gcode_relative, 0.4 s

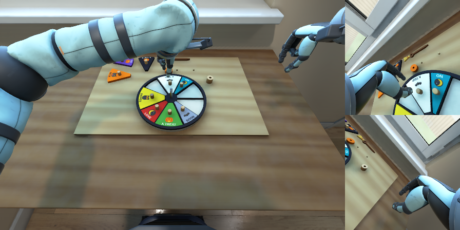R 579 -293 923, 0 1 -100, 100 0 0, 14, tips 13 21 105, 13 58 106, 5 37 62. L 633 21 856, 0 0 -100, -92 -39 0, 13, tips 13 -22 104, 13 -58 105, 5 -36 62. Base. Head 0 35. Camera 268 -1 1156, 54 0 -84, 0 -100 0

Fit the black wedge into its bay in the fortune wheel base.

T1 G91 G1 X0.2 Y0.3 Z0.0 A0.0 B0.0 C0.0 S13.7
T2 G91 G1 X63.7 Y45.5 Z7.8 A-0.1 B0.0 C-2.6 S13.0
